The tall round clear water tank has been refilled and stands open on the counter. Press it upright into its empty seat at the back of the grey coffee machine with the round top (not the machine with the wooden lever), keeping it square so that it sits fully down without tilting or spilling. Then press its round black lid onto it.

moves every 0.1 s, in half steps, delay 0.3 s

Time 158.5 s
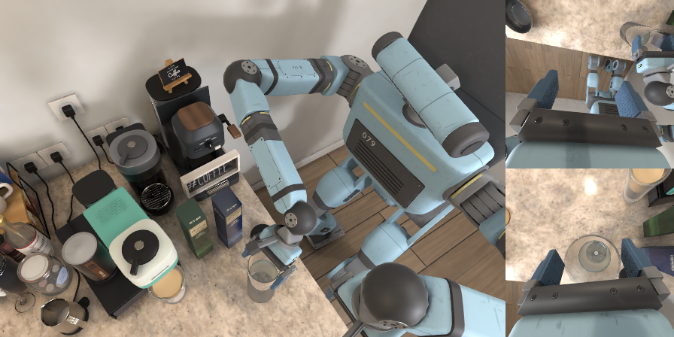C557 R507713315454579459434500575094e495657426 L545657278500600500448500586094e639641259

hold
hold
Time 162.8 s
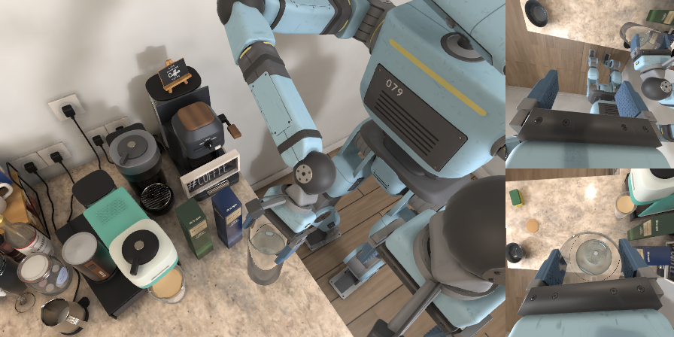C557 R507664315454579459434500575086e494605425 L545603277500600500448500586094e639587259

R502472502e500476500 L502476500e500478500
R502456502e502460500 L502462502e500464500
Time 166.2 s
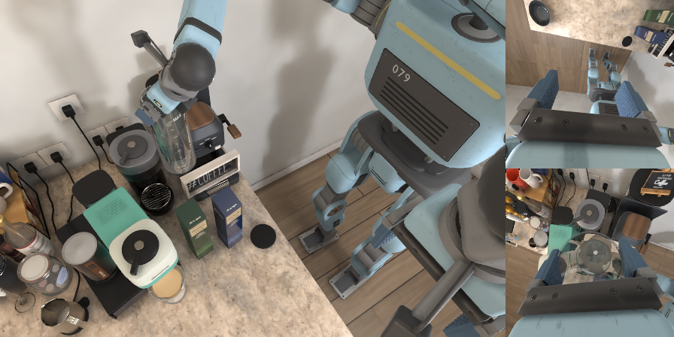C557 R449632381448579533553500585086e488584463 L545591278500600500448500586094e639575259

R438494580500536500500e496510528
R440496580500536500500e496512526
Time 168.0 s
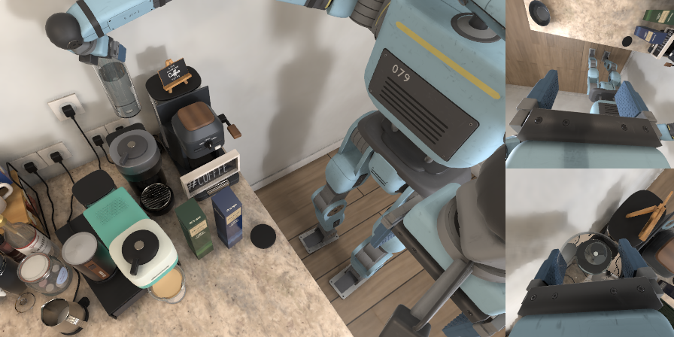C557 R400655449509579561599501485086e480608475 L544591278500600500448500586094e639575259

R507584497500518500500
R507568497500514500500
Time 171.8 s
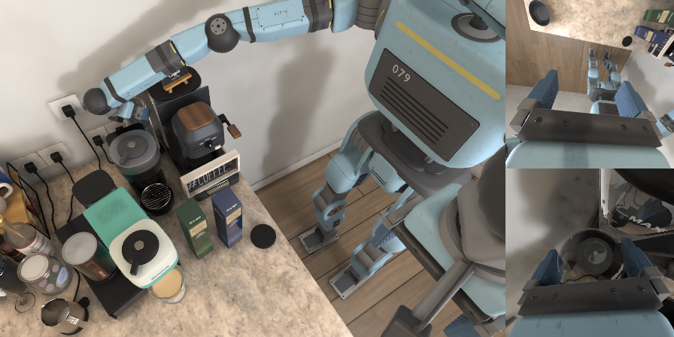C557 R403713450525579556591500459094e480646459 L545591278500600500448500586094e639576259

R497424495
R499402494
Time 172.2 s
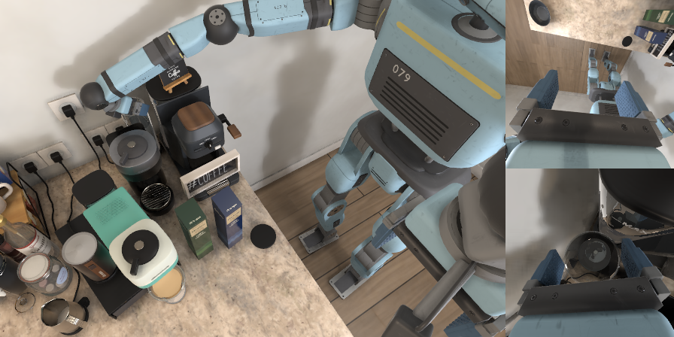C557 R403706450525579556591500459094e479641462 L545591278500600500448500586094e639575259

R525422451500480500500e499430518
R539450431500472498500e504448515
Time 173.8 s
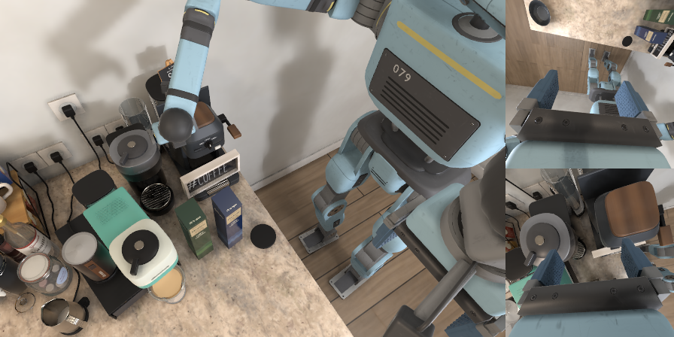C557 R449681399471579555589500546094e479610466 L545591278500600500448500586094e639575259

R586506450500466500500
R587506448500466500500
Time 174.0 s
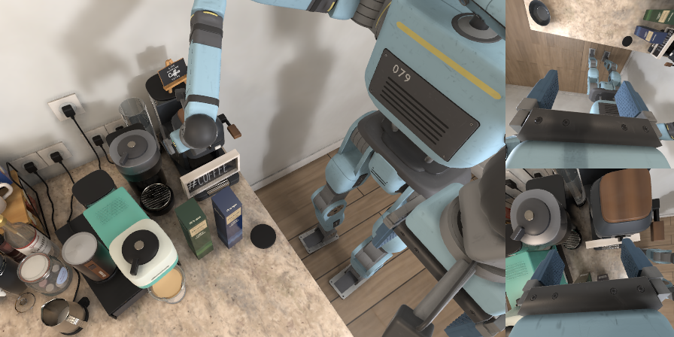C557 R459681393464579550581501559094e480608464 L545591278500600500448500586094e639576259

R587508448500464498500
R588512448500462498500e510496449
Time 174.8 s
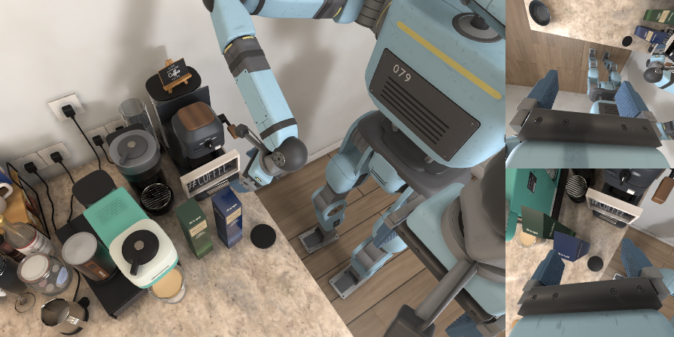C557 R498688370442578523537500593094e484607442 L545591278500600500448500586094e639575259

R525602479500488500500e513568455
R514606488500492500500e511570465
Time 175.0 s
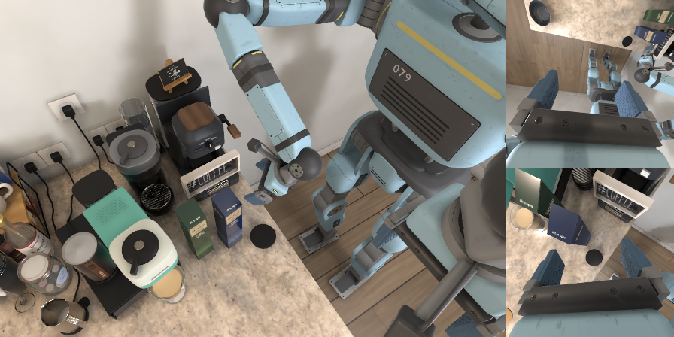C557 R505696366440578517527500596094e486611434 L545591278500600500448500586094e639575259

R505608495e506588487
R498608498e504602503
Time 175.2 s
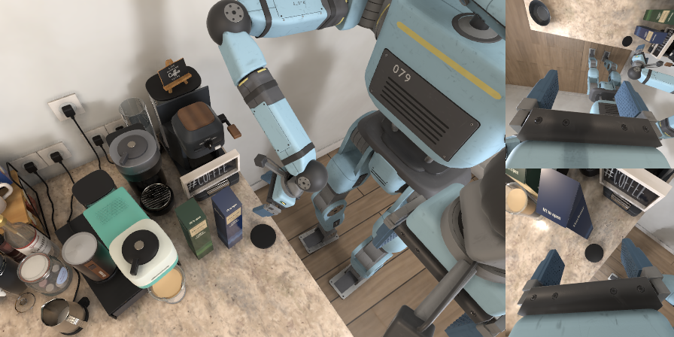C557 R508705363440579514522500597094e487618428 L545591278500600500448500586094e639576259

R494610499e510600501
R492606497e513602510
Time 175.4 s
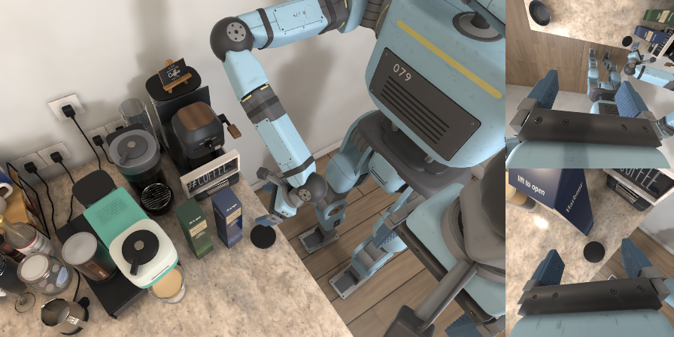C557 R510717362439579512519499598094e489626424 L545591278500600500448500586094e639575259

R496606497
R496602499
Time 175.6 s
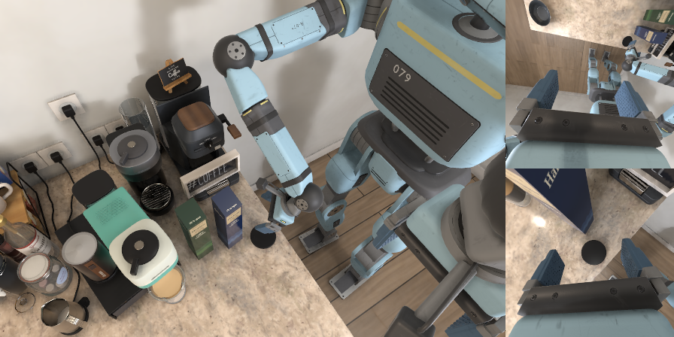C557 R510732361440579512519499598094e489637424 L545591278500600500448500586094e639576259

R496580499
R498556500
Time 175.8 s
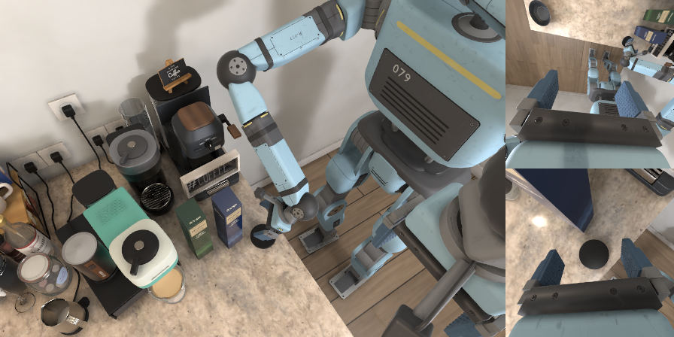C557 R509744361440579512519499598094e491649424 L545591278500600500448500586094e639575259

R498528500
hold
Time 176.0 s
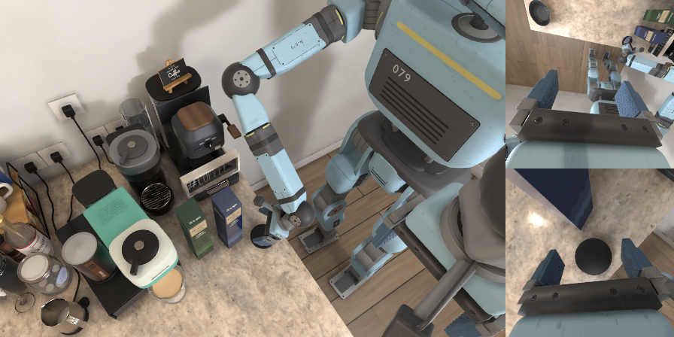C557 R509755361440579512519499598094e494657424 L545591278500600500448500586094e639576259

hold
hold
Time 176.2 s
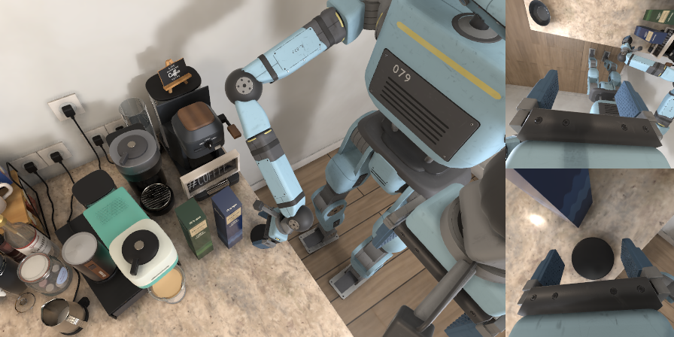C557 R509759361439579512519499598094e496662423 L545591278500600500448500586094e639576259

R500514500
R500530498
R500534498
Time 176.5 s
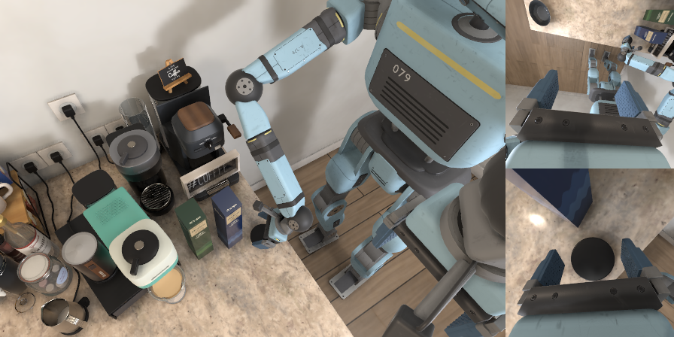C557 R508760361439579512519500598094e496662423 L545591278500600500448500586094e639576259

R500528500
R502516500
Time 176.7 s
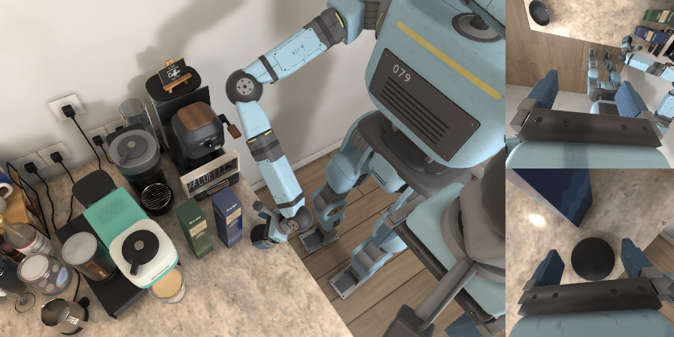C557 R508761361439579512519500598094e496663423 L545591278500600500448500586094e639576259

hold
R500500500
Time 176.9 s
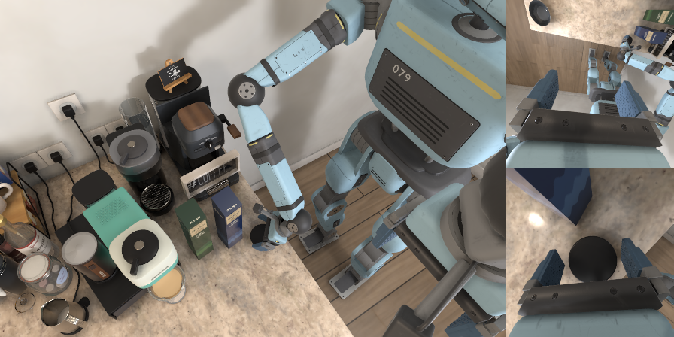C557 R508765360439579512519500598094e498666423 L545591278500600500448500586094e639576259

R500500500500500500477
hold
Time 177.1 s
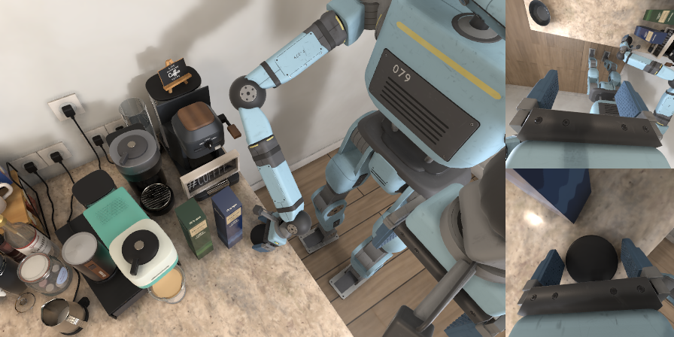C557 R508767361440579512519500598094e498667422 L545591278500600500448500586094e639576259

hold
hold
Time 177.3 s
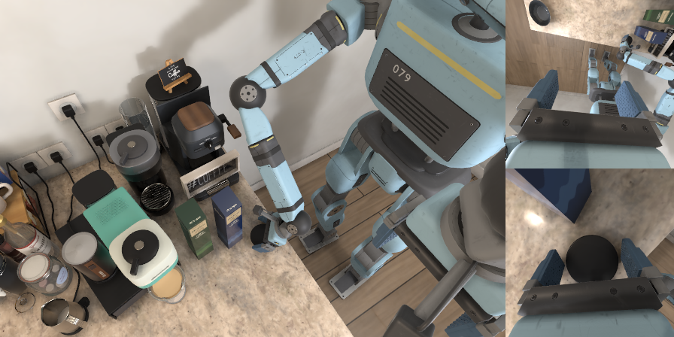C557 R508767361439579512519500598094e499667422 L545591278500600500448500586094e639576259

R500498500
R500484500
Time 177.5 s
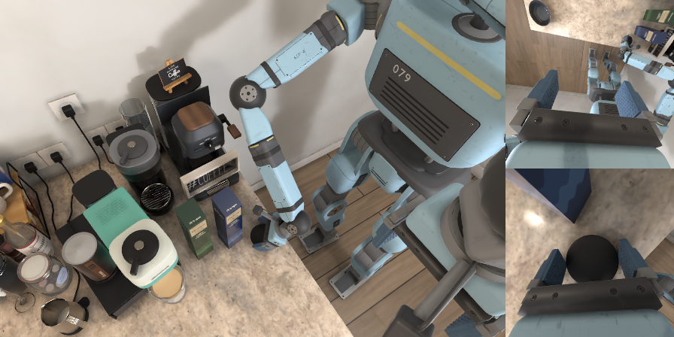C557 R508767361440579512519500598086e499667422 L545591278500600500448500586094e639576259

R500464500e488472500
R500442500e481458503
R500430500e479454507
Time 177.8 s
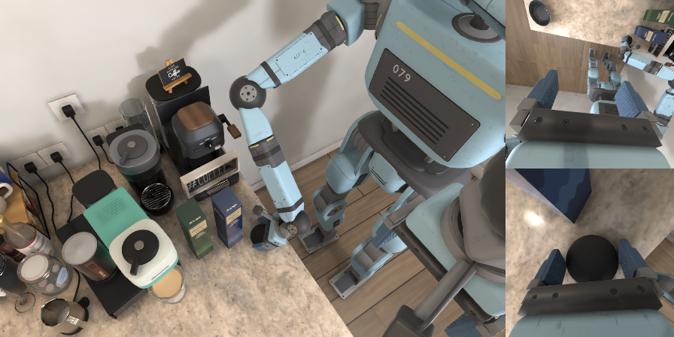C557 R508767360440579512519500598086e498667422 L545591278500600500448500586094e639576259

R498440500e480460509
R498458500e487472506
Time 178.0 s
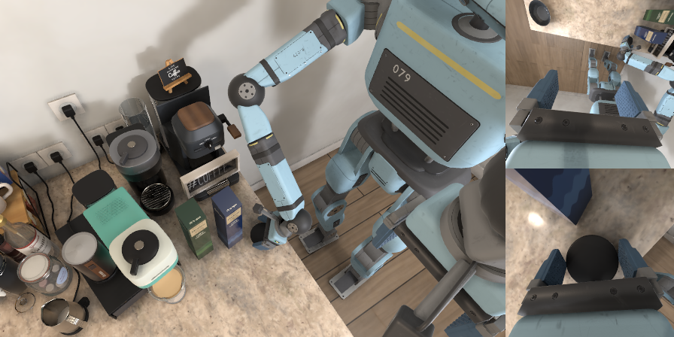C557 R508763360439579511519500598086e497664423 L545591278500600500448500586094e639575259

R500478500
hold
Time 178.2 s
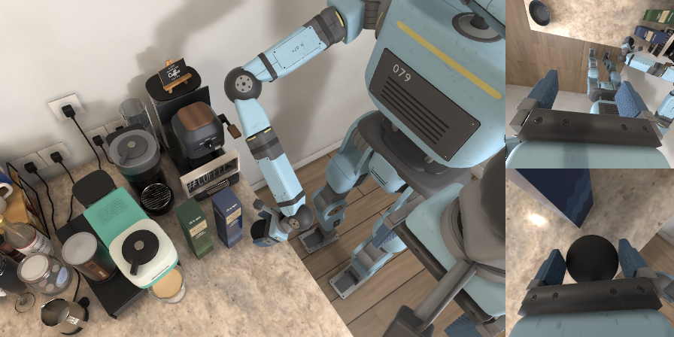C557 R509755360440579511519500598086e495659423 L545591278500600500448500586094e639575259

hold
R502478500
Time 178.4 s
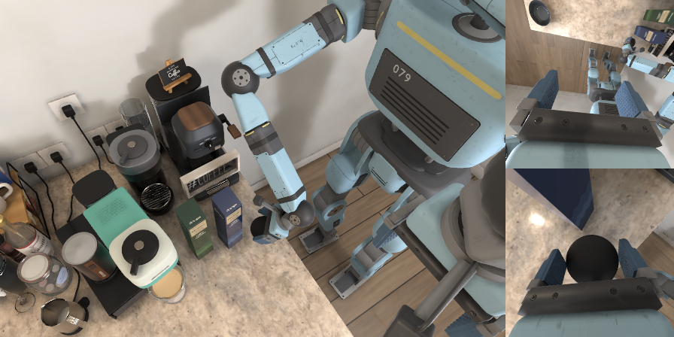C557 R508750361440579512519500598086e493656424 L545591278500600500448500586094e639576259

R502452502
R502424502
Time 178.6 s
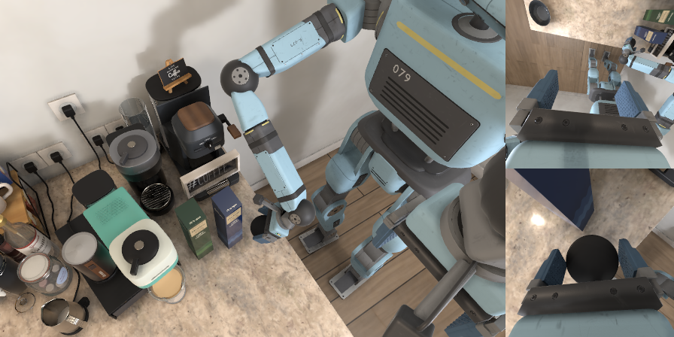C557 R508749360440579512519500598086e493655424 L545591278500600500448500586094e639576259

R506402503e480438513
R506392503e482432512
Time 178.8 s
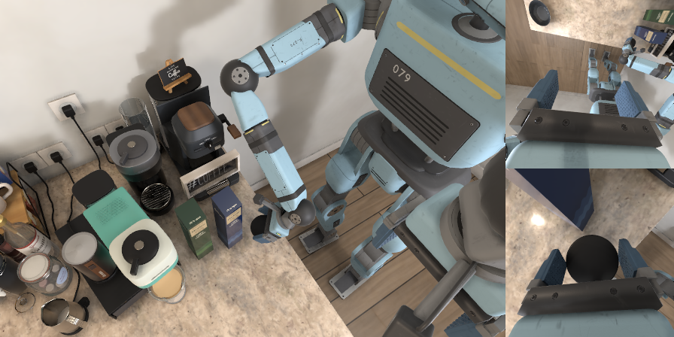C557 R509748360440579512519500598086e492654424 L545591278500600500448500586094e639576259

R504392503e484432514
R499394506500502500500e485434518
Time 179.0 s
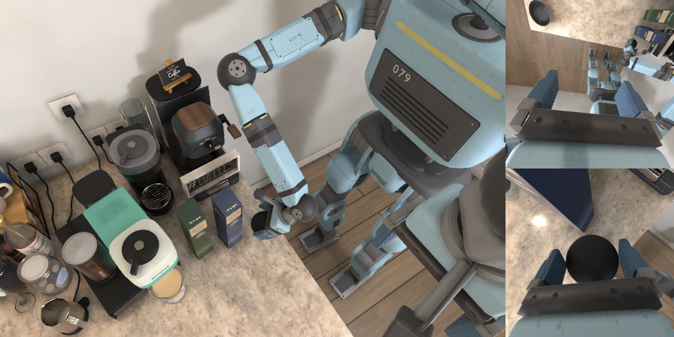C557 R509742361440579512519500598086e490650426 L545591278500600500448500586094e639576259

R493394509500506500500e487436522
R482396515500510500500e487436530
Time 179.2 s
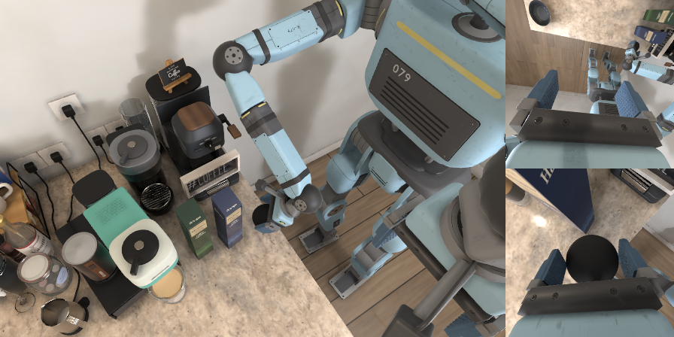C557 R510727361440579511519500598086e488642427 L545591278500600500448500586094e639575259

R468400524502514500500
R453412533502522500500
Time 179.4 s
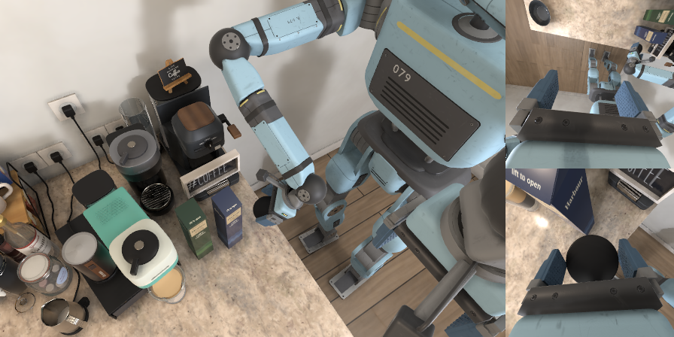C557 R510715362440579511519500598086e486634430 L545591278500600500448500586094e639576259

R437426541500528500500
R424444547500532500500
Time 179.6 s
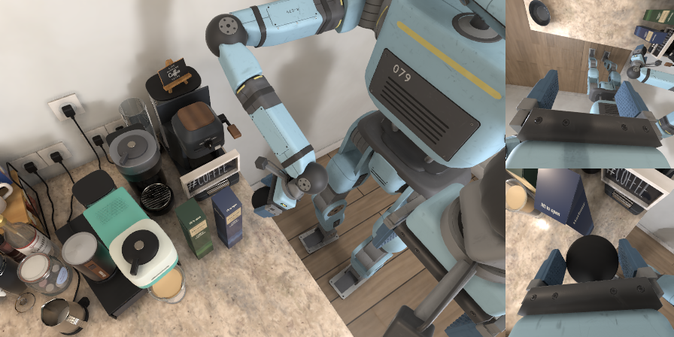C557 R508704363440579513523500597086e485627433 L545591278500600500448500586094e639575259

R416460550500534500500
R412474552500536500500
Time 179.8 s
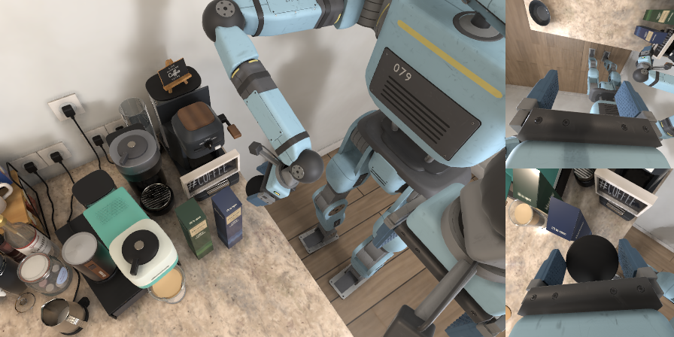C557 R503693367441579519530500595086e483621439 L545591278500600500448500586094e639575259

R412484552502536502500e492492555
R412490552502536502500e498474542
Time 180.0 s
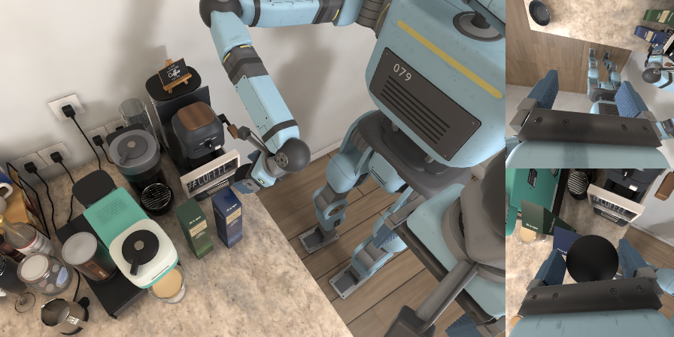C557 R497688371443579523538500592086e481618446 L545591278500600500448500586094e639575259

R412492552500536500500e501464535
R412492550500538500500
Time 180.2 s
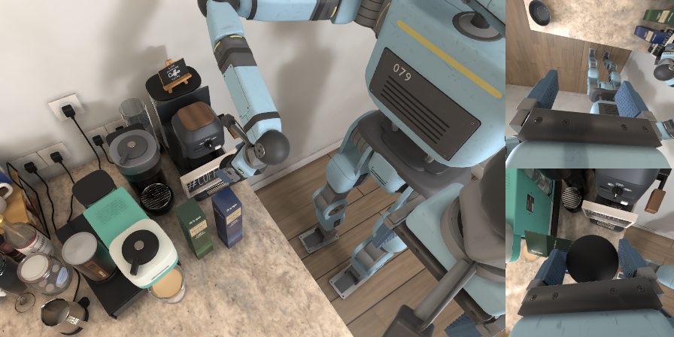C557 R485684378449579533554500584086e480617454 L545591278500600500448500586094e639575259

R414494550500538500500
R413496552500536500500
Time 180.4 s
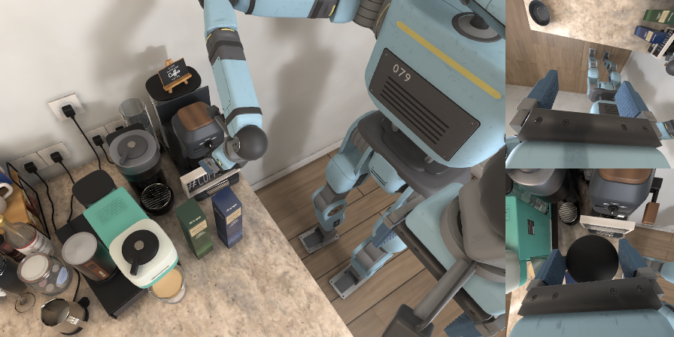C557 R475683384453579540565500576086e479615458 L545591278500600500448500586094e639576259

R413494552500536500500
R414494550502536502500
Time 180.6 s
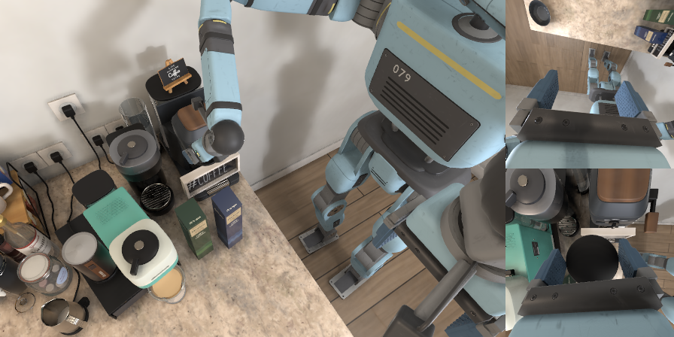C557 R465682389460579546576500565086e479613462 L545591278500600500448500586094e639575259

R414494550502536502500
R417494553500536500500
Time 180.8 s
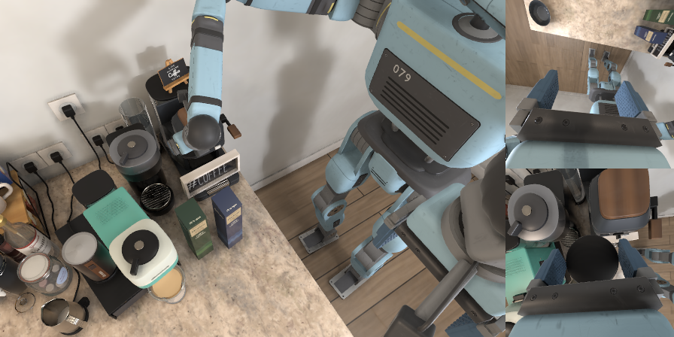C557 R456681395467579552584500554086e479614466 L545591278500600500448500586094e639576259

R421494555500534500500e499506506
R424496562500534502500e499504506
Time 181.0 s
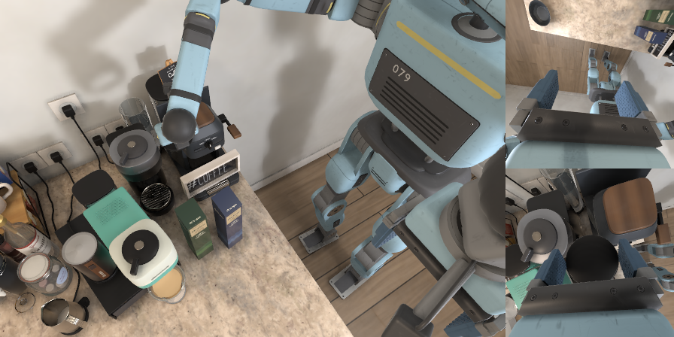C557 R446680401475579556591500541086e479615468 L545591278500600500448500586094e639576259

R430496566500536502500
R437498572500536500500
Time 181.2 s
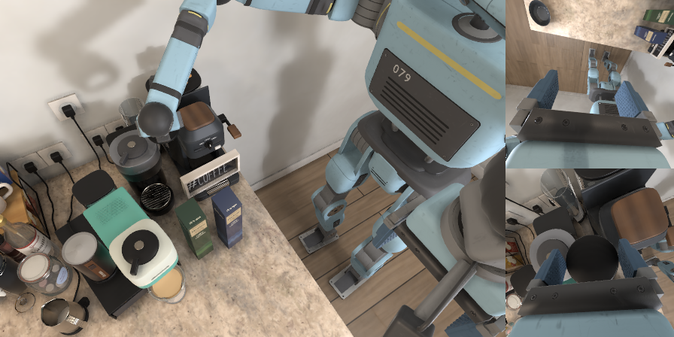C557 R439680405481579559595500531086e478616469 L545591278500600500448500586094e639576259

R440498576502536500500
R444500581502536500500
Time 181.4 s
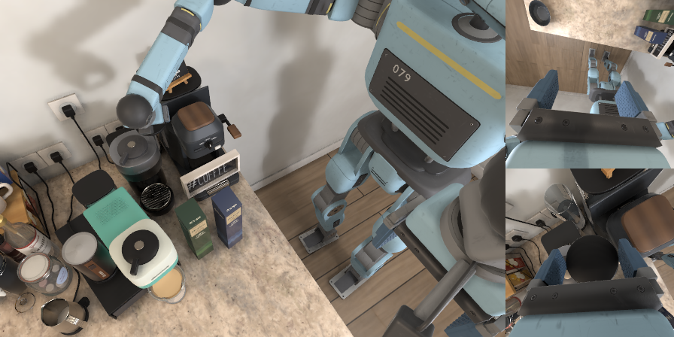C557 R428679413491579561599500515086e478617470 L545591278500600500448500586094e639575259

R447502583500536502500
R449510583500536502500
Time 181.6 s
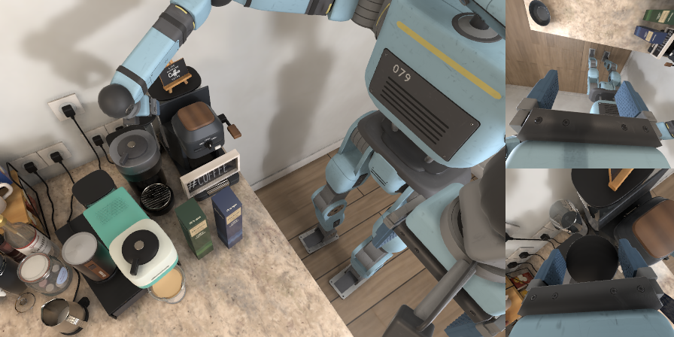C557 R420679421500579561600500500086e478619471 L545591278500600500448500586094e639575259

R452522578500534500500
R464552553502524500500
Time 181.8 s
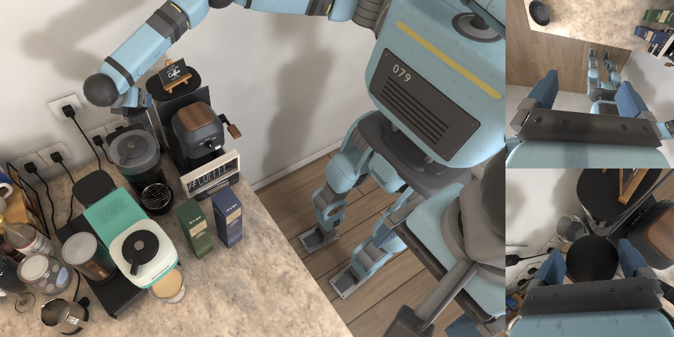C557 R414679430509579561599499486086e478621472 L545591278500600500448500586094e639575259

R478576529502514500500
R489572508
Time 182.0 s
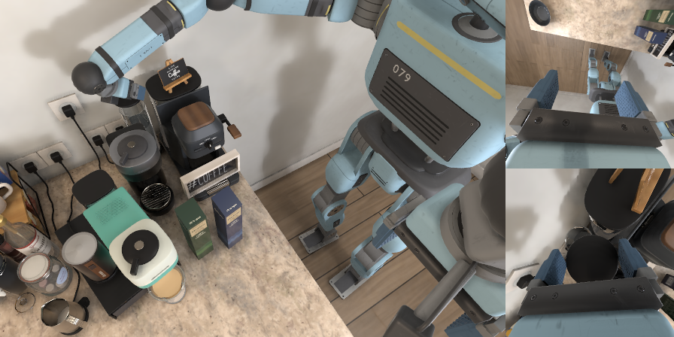C557 R408680440517579559596500472086e478623472 L545591278500600500448500586094e639576259

R496554499
R501528496500500502500
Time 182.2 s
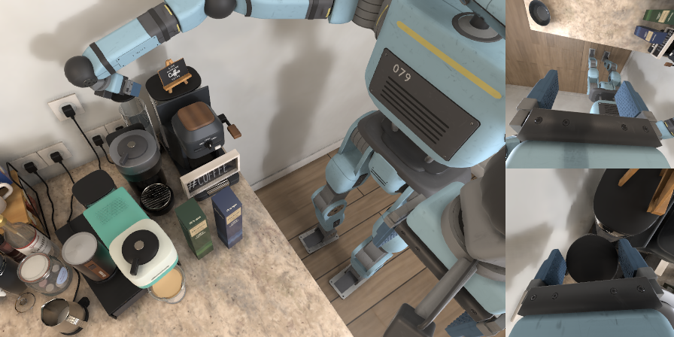C557 R404685446524579557592499462086e478628469 L545591278500600500448500586094e639575259

hold
hold
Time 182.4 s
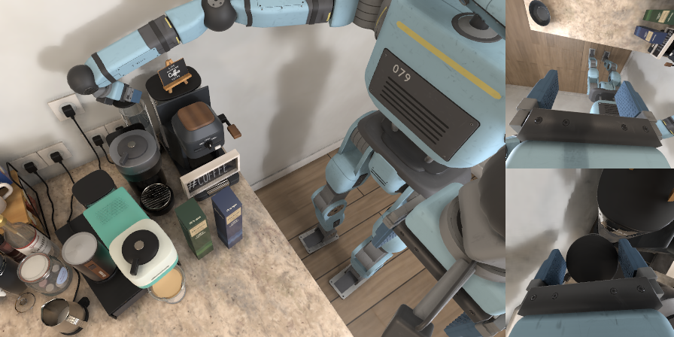C557 R402693448526579556591500459086e478634465 L545591278500600500448500586094e639575259

R500500500
R500502500
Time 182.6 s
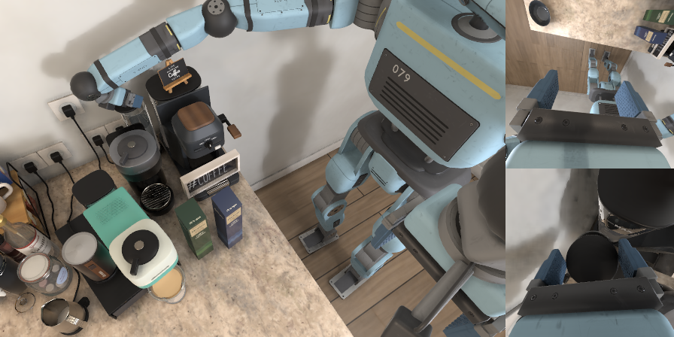C557 R402697448525579556591500459086e478637464 L545591278500600500448500586094e639576259

R503508507
R506512513
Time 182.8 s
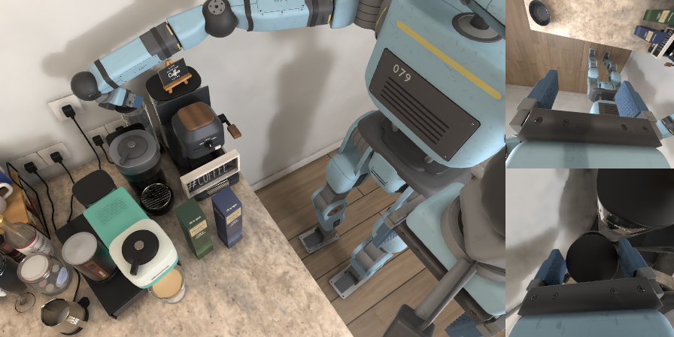C557 R402697448525579556591500459086e478637464 L545591278500600500448500586094e639575259

R506512515
R504512511
